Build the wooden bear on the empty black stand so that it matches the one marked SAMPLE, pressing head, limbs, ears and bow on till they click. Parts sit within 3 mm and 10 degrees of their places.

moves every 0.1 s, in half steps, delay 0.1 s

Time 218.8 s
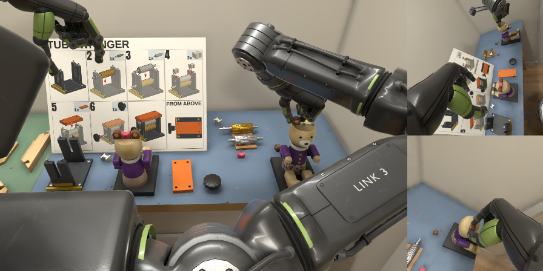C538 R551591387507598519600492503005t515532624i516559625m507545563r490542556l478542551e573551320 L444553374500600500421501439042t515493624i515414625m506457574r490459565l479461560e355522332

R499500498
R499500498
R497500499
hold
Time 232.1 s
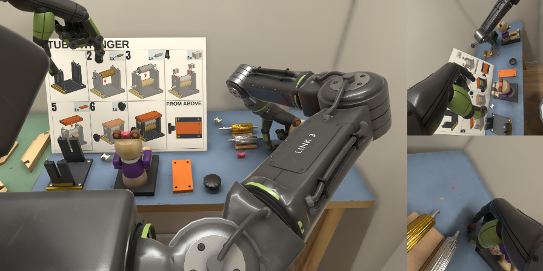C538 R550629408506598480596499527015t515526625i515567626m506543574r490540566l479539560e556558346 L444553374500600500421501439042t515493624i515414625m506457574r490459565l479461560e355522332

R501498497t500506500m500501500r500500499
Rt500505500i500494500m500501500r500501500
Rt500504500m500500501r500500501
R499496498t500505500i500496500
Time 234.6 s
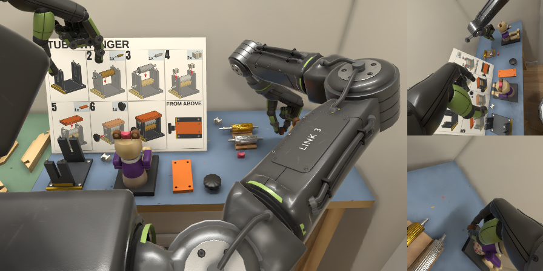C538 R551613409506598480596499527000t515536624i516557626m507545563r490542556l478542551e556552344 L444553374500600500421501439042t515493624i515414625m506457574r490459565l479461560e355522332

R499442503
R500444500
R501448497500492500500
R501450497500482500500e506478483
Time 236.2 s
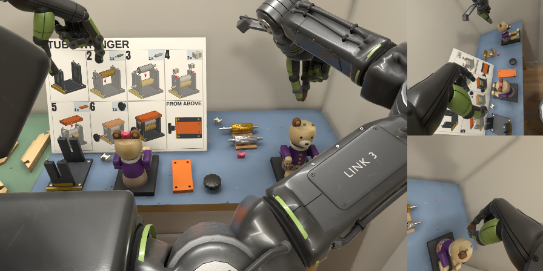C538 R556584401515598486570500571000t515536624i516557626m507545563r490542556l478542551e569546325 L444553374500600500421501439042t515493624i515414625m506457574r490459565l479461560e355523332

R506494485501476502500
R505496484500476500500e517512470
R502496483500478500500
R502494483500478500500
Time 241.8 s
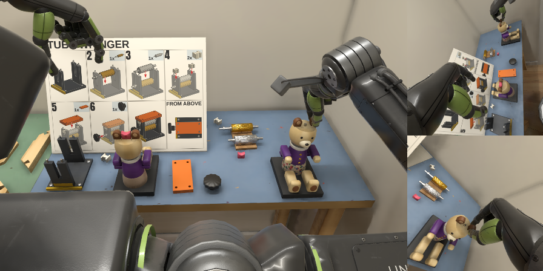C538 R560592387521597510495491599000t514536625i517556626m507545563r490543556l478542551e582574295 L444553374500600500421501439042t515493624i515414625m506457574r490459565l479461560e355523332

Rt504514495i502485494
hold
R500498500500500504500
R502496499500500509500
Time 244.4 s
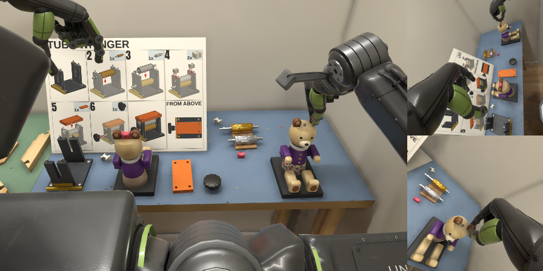C538 R560590387517598510495491599000t516535625i516556626m507545563r490543556l478542551e582574295 L444553374500600500421501439042t515493624i515414625m506457574r490459565l479461560e355523332

hold
R498498497499500498500
R498498497500498496500
R498498497500498496500
R499498498499498494500
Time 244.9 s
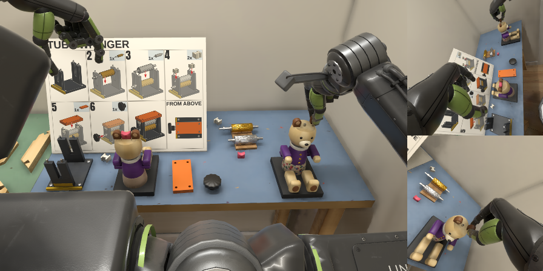C538 R561590387519598509494492599000t516535625i516556626m507545563r490543556l478542551e582574295 L444553374500600500421501439042t515493624i515414625m506457574r490459565l479461560e355523332

R499498498500498496500
R499498498501498497500
Rt501514495
hold
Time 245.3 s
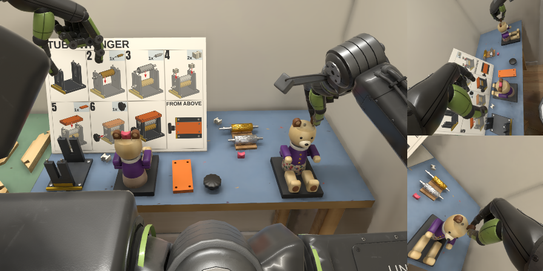C538 R561591387522597510492492599000t516535625i516556626m507545563r490543556l478542551e582574295 L444553374500600500421501439042t515493624i515414625m506457574r490459565l479461560e355523332

R496498497
hold
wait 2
R498498501
R498500501
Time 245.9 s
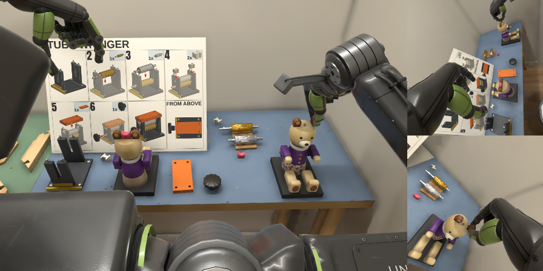C538 R561591387522597510492492599000t516535624i516556626m507545563r490543556l478542551e582574295 L444553374500600500421501439042t515493624i515414625m506457574r490459565l479461560e355523332

hold
hold
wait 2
R497498502
hold
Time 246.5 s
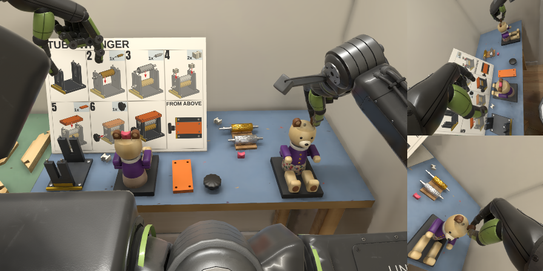C538 R561591387522597510492492599000t516535624i516556626m507545563r490543556l478542551e582574295 L444553374500600500421501439042t515493624i515414625m506457574r490459565l479461560e355523332

R497498499
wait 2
R497500499
hold
R499500498
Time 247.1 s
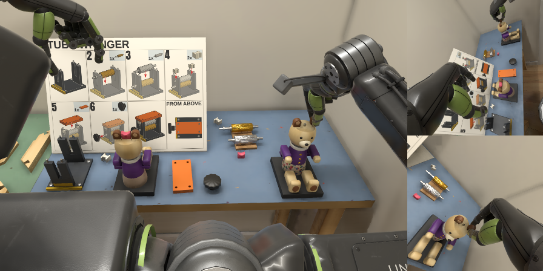C538 R561591387522597510492492599000t516535624i516556626m507545563r490543556l478542551e582574295 L444553374500600500421501439042t515493624i515414625m506457574r490459565l479461560e355523332

R499500498
R497500499
R497500499
R497500499
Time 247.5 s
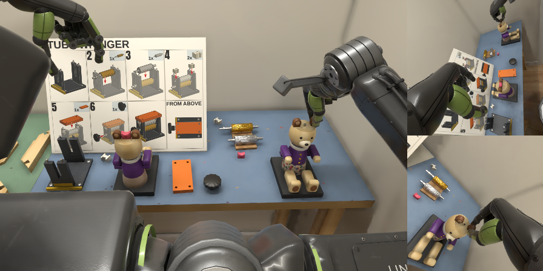C538 R561592387522597510492492599000t516535624i516556626m507545563r490543556l478542551e582574295 L444553374500600500421501439042t515493624i515414625m506457574r490459565l479461560e355523332

hold
hold
hold
hold
R499500498
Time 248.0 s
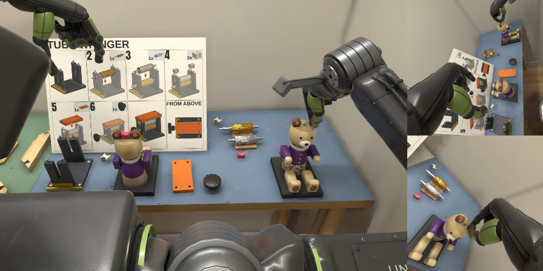C538 R561592387522597510492492599000t516535624i516556626m507545563r490543556l478542551e582574295 L444553374500600500421501439042t515493624i515414625m506457574r490459565l479461560e355523332

hold
R497500499
hold
R497500499
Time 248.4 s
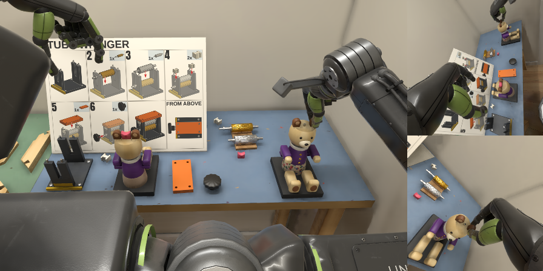C538 R561592387522597510492492599000t516535624i516556626m507545563r490543556l478542551e582574295 L444553374500600500421501439042t515493624i515414625m506457574r490459565l479461560e355523332

hold
R499502498
hold
R499502498
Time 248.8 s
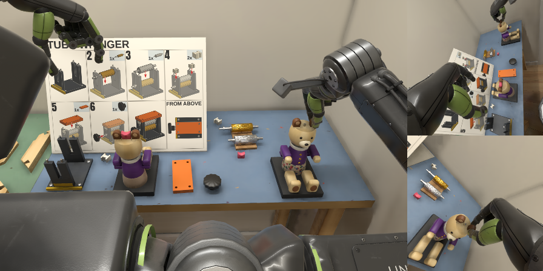C538 R561593387522597510492492599000t515535624i516556626m507545563r490543556l478542551e582574295 L444553374500600500421501439042t515493624i515414625m506457574r490459565l479461560e355523332

R497504499
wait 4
R497504499
hold
hold
R498502501
R498500501
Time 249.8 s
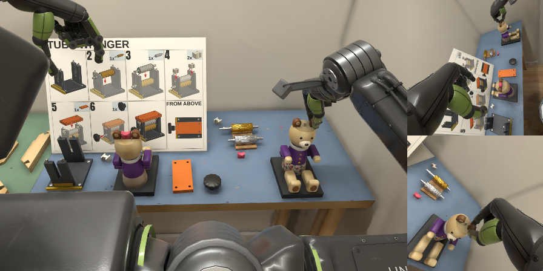C538 R561593387522597510492491599000t515536624i516556626m507545563r490543556l478542551e582575294 L444553373500600500421501439042t515493624i515414625m506457574r490459565l479461560e355523332

R497498499
R497496499
hold
R498496501
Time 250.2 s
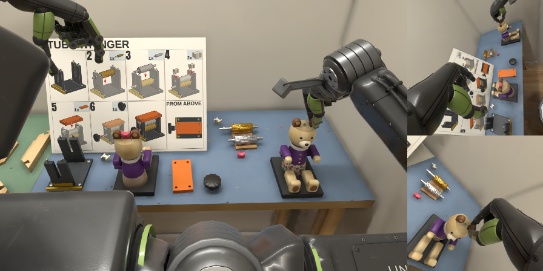C538 R561593387522597510492492599000t515535624i516556626m507545563r490543556l478542551e582574295 L444553374500600500421501439042t515493624i515414625m506457574r490459565l479461560e355523332

R498494501
hold
hold
hold
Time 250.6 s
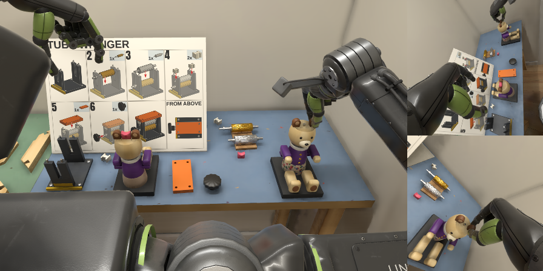C538 R561593388522597509492492599000t516535624i516556626m507545563r490543556l478542551e582574295 L444553374500600500421501439042t515493624i515414625m506457574r490459565l479461560e355523332

R499494498
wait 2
R497496499
R497498499t502511497i502489496
Rt501504499i501496499
Rt500499500i500501500
Rt500497500i499503500
Rt500495500i499505500
Rt500493499i499508499m500499505r500498503l501498502
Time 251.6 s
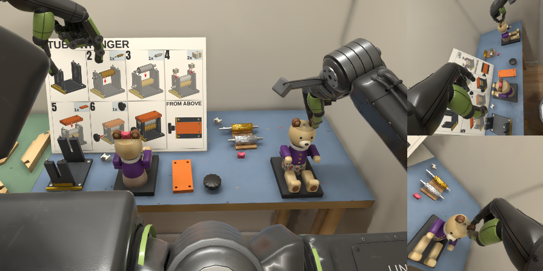C538 R561592388522597510492492599003t516533625i516558626m507545563r490543556l478542551e582574295 L444553374500600500421501439042t515493624i515414625m506457574r490459565l479461560e355523332

Rt500496500i499506500m500499504r500499503l500499503
Rt499499500m500499508r500498507l500499504
Rm500500505r500500504l500499503
Ri500499500r500499503l501497504
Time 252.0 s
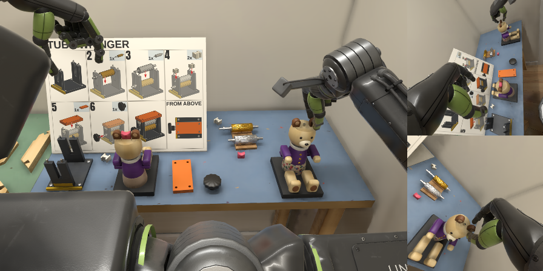C538 R561593388522597510492492599011t516528624i515565626m507544567r490542560l478541554e582574295 L444553374500600500421501439042t515493624i515414625m506457574r490459565l479461560e355523332

Rm500500502r500500502l501498503
Rm500500502l501499503
Rr500500502
Rm500500502r500500502
Rl500501501
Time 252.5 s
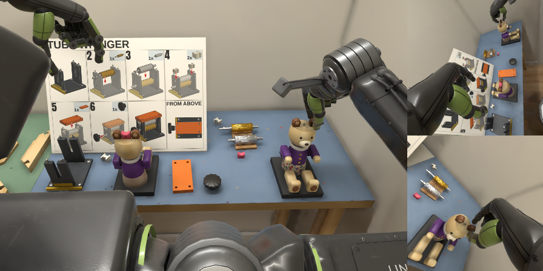C538 R561593388522597510492492599010t515529624i515564626m507543573r490541565l479538559e582574295 L444553374500600500421501439042t515493624i515414625m506457574r490459565l479461560e355523332

R499496498m499500502r500499501
R499486498
R498474501
R498466501
R495466503499500503500
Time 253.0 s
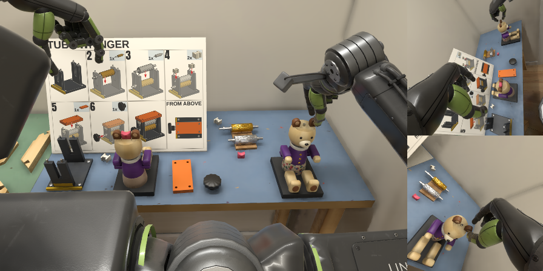C538 R561589388522597510492492599010t515529624i515564626m506543574r490540566l479539559e582573296 L444553374500600500421501439042t515493624i515414625m506457574r490459565l479461560e355523332

R483474507498502505500
R470480512498504508500
R455486518497504511500
R445490521497502511500
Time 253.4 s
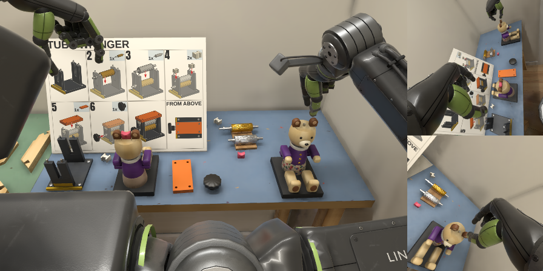C538 R556584390517598508495493600010t515529624i515564626m506543574r490540566l479539559e582569299 L444553374500600500421501439042t515493624i515414625m506457574r490459565l479461560e355523332

R443494520497502511500
R446498518499502510500
R449506515499502507500e493476520
R447512511e494476517
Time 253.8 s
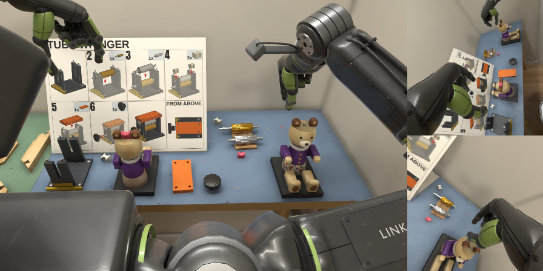C538 R544584394510599506497495600010t515529624i515564626m506543574r490540566l479539559e580563306 L444553374500600500421501439042t515493624i515414625m506457574r490459565l479461560e355523332

R446516510502500503500
R449522510500500504500
R453528510
R456532511499502503500
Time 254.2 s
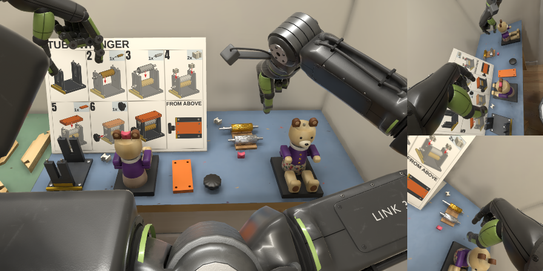C538 R533589397507600505497495600010t515529624i515564626m506543574r490540566l479539559e578558311 L444553374500600500421501439042t515493624i515414625m506457574r490459565l479461560e355522332

R461534508500502504500
R466534505
R477536504502500503500
R486538503
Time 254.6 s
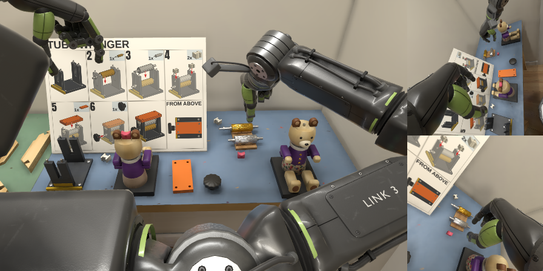C538 R525597399505600505498495600010t515529624i515564626m506543574r490540566l479539559e576557316 L444553374500600500421501439042t515493624i515414625m506457574r490459565l479461560e355522332

R494538501
R496538500e502504499
R497540499
R497542502
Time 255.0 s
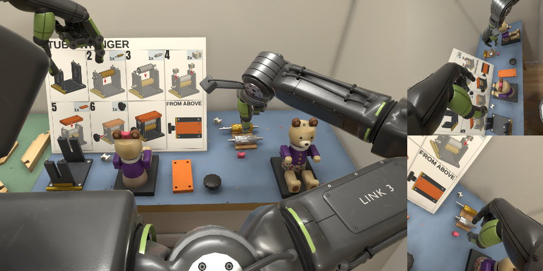C538 R524606399504600506498494600010t515529624i515564626m506543574r490540566l479539559e576559316 L444553374500600500421501439042t515493624i515414625m506457574r490459565l479461560e355522332

R497546499
R497548499
R497548499
R498544497
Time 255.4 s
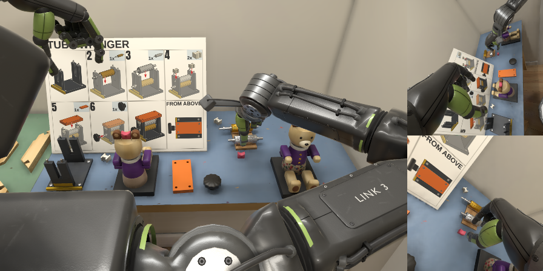C538 R524617400504600505498495600010t515529624i515564626m506543574r490540566l479539559e576561317 L444553374500600500421501439042t515493624i515414625m506457574r490459565l479461560e355522332

R498534497
R499522498
R500508500
R499502498
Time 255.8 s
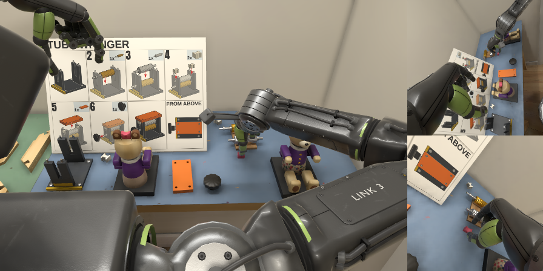C538 R524624400504600506498494600010t515529624i515564626m506543574r490540566l479539559e576563318 L444553374500600500421501439042t515493624i515414625m506457574r490459565l479461560e355522332

hold
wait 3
R499496498
R499494498
hold
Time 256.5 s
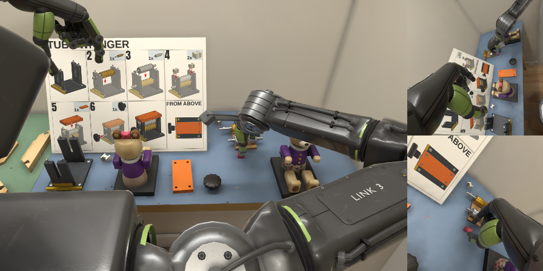C538 R524624400504600506498494600010t515529624i515564626m506543574r490540566l479539559e576563318 L444553374500600500421501439042t515493624i515414625m506457574r490459565l479461560e355523332

hold
R499498498
hold
R499500498
R499504498
R499508498
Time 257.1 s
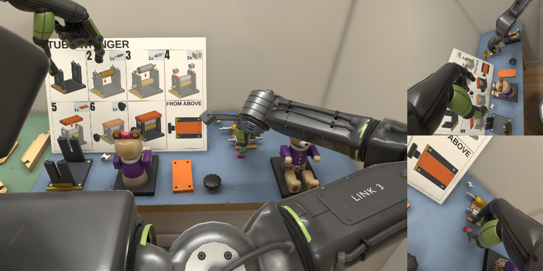C538 R524624400504600506498494600010t515529624i515564626m506543574r490540566l479539559e576563318 L444553374500600500421501439042t515493624i515414625m506457574r490459565l479461560e355523332

R499510498
R497510499498498501500
R497508499
R499508498
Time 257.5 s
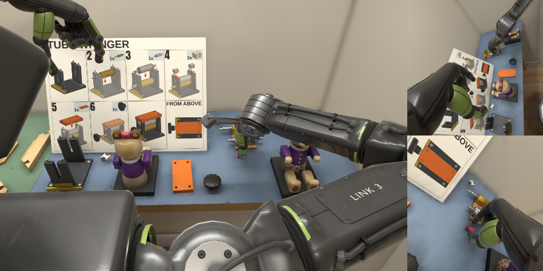C538 R524626400503600505498495600010t515529624i515564626m506543574r490540566l479539559e576564319 L444553374500600500421501439042t515493624i515414625m506457574r490459565l479461560e355523332

R499506498
R499506498
R499504498
R497504499
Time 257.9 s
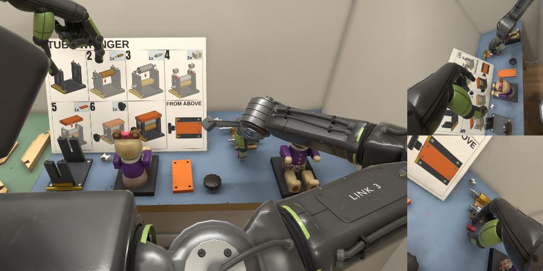C538 R524628400503600505497495600010t515529624i515564626m506543574r490540566l479539559e576564319 L444553374500600500421501439042t515493624i515414625m506457574r490459565l479461560e355523332

R497502499
R499502498
R498502497
hold
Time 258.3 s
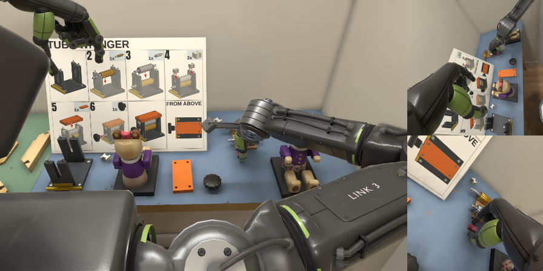C538 R524629400503600505497495600010t515529624i515564626m506543574r490540566l479539559e576565319 L444553374500600500421501439042t515493624i515414625m506457574r490459565l479461560e355523332

R499498498
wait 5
R499496498
Rt500505500i500494500
R497494499
Ri500493500
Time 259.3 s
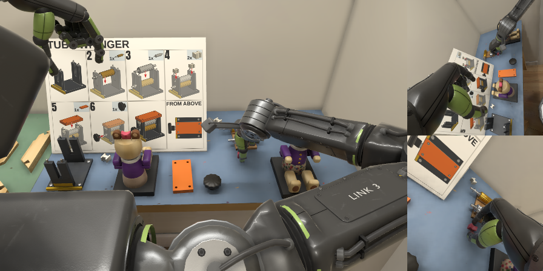C538 R524629400503600505497495600009t515530624i516563626m506543574r490540566l479539559e576565319 L444553374500600500421501439042t515493624i515414625m506457574r490459565l479461560e355522332

R497496499t500504500i501493500
Rt500504500i501493500
Rt500503499i501495498
Rt501508497i502491496m501500498r500500499l500500499
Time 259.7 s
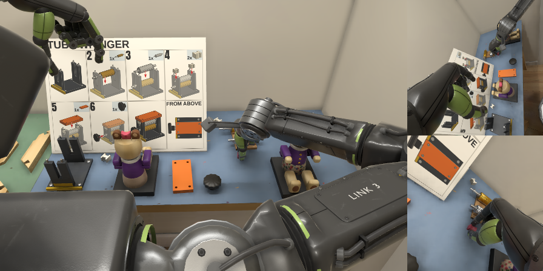C538 R524629400503600505497495600001t515534625i516557627m506544574r490540566l479539559e576565319 L444553374500600500421501439042t515493624i515414625m506457574r490459565l479461560e355522332

Rt501514495i502487494m501500497r500500497l500500497
Rt502515495i502487495l501500497
Rt502515495i502486495m500500497r500500497
Rm500500497r500500497l501501498
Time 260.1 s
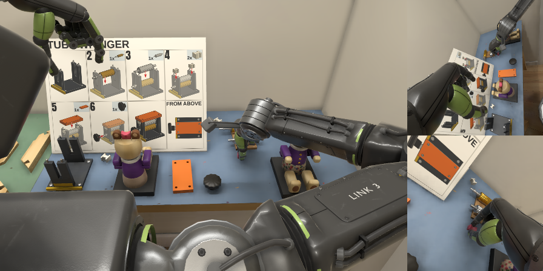C538 R524629400503600505497495600000t515535624i516555625m507544572r490540563l479539557e576565319 L444553374500600500421501439042t515493624i515414625m506457574r490459565l479461560e355522332

Rm500500497l500500498
Rm500500497r500500497l500500498
Rm500500497r500500497l500500498
hold
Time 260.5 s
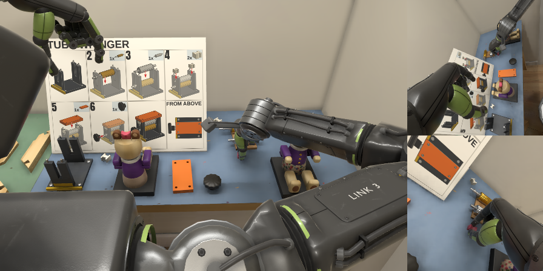C538 R524629400503600505497495600000t515535624i516556626m507544568r490540560l479540554e576565319 L444553374500600500421501439042t515493624i515414625m506457574r490459565l479461560e355523332

Rm500500497r500501498l500501498
R499494498
R499490498
R499484498m500501498r499501499l500501499
R499480498
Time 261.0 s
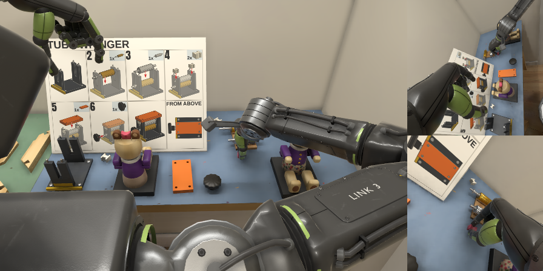C538 R524628400503600505497495600000t515535624i516556626m507544565r491541558l479541552e576565319 L444553374500600500421501439042t515493624i515414625m506457574r490459565l479461560e355523332

R498476497
R500476496m500500499r500501499
R499484498
R499492498
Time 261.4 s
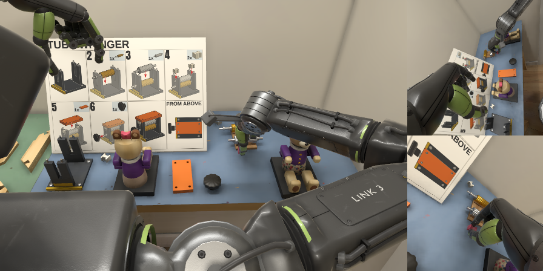C538 R525624400503600505497495600000t515535624i516556626m507545563r490541557l478542551e576564318 L444553374500600500421501439042t515493624i515414625m506457574r490459565l479461560e355523332

hold
hold
R497488499
R499474498
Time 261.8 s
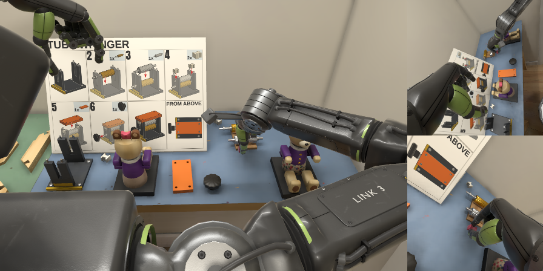C538 R525623400503600505497495600000t515535624i516556626m507545563r490542556l478542551e576564318 L444553374500600500421501439042t515493624i515414625m506457574r490459565l479461560e355523332

R499460498
R498452497
R498448497
R498446497
